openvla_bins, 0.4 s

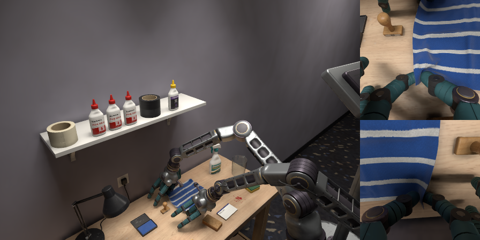R -94 516 1717, -20 83 51, -75 21 -63, 0, tips 0 -15 233, 37 124 232, 0 12 236, -37 124 233. L 72 589 1541, -47 63 62, 71 -14 69, 0, tips 0 16 233, 37 -125 232, 0 -11 236, -37 -124 232. Camera 2103, -1 -91 -42

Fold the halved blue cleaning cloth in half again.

128 128 128 128 128 128 0 128 128 128 128 128 128 128 128 128 128 128 128 129 127 128 128 128 128 0 128 128 128 128 128 128 128 128 128 128 128 128
